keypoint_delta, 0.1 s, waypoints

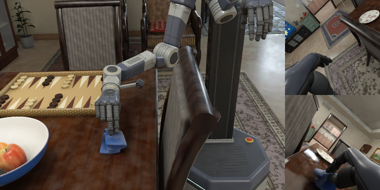R -113 509 736, 1 76 -66, 1 -66 -76, 0, tips 9 37 124, 24 50 126, 7 56 127, -10 43 56, -22 42 51. L 318 260 886, 0 100 0, 4 0 100, 96, tips 15 12 123, 21 -106 124, 4 -106 125, -13 -107 122, -28 -104 102. Camera 1316, -2 47 88, 100 5 0

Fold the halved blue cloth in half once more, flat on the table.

R499519524501505508501513513t508523491i497488495m499486492r500499500l501500500 L499501500501499499501499499
